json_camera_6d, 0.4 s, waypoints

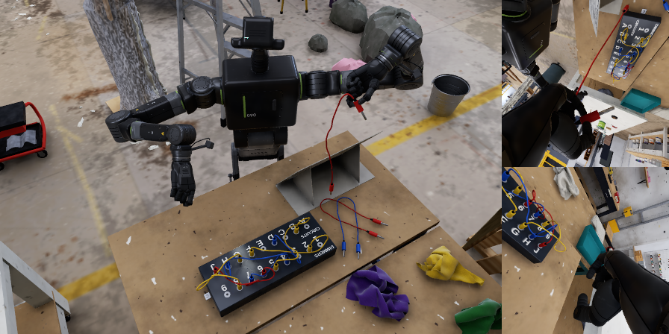R -236 108 1255, -36 72 59, 41 69 -59, 17, tips 17 25 107, 17 70 108, 6 43 75, -10 40 67, -22 39 60. L 301 -178 1074, -47 80 -38, 50 -11 -86, 4, tips 18 -33 107, 18 -58 108, 6 -46 62, -10 -43 56, -22 -42 51. Base. Camera 1365, -3 -64 -77
{"right": {"position": [-0.236, 0.108, 1.255], "rotation": [0.836, -0.032, 0.548, 0.414, 0.693, -0.590], "gripper": 0.017, "thumb": [0.017, 0.025, 0.107], "index": [0.017, 0.070, 0.108], "middle": [0.006, 0.043, 0.075], "ring": [-0.010, 0.040, 0.067], "little": [-0.022, 0.039, 0.060]}, "left": {"position": [0.301, -0.178, 1.074], "rotation": [0.725, 0.594, 0.348, 0.501, -0.110, -0.858], "gripper": 0.004, "thumb": [0.018, -0.033, 0.107], "index": [0.018, -0.058, 0.108], "middle": [0.006, -0.046, 0.062], "ring": [-0.010, -0.043, 0.056], "little": [-0.022, -0.042, 0.051]}, "base": [0.000, 0.000, 0.000]}

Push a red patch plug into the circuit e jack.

{"right": {"position": [-0.236, 0.109, 1.255], "rotation": [0.836, -0.032, 0.548, 0.414, 0.693, -0.591], "gripper": 0.017, "thumb": [0.017, 0.025, 0.107], "index": [0.017, 0.070, 0.108], "middle": [0.006, 0.043, 0.075], "ring": [-0.010, 0.040, 0.066], "little": [-0.021, 0.039, 0.059]}, "left": {"position": [0.174, -0.167, 1.078], "rotation": [0.685, 0.615, 0.390, 0.447, 0.067, -0.892], "gripper": 0.000, "thumb": [0.019, -0.041, 0.103], "index": [0.020, -0.049, 0.103], "middle": [0.006, -0.045, 0.062], "ring": [-0.010, -0.043, 0.056], "little": [-0.021, -0.041, 0.051]}, "base": [0.000, 0.000, 0.000]}
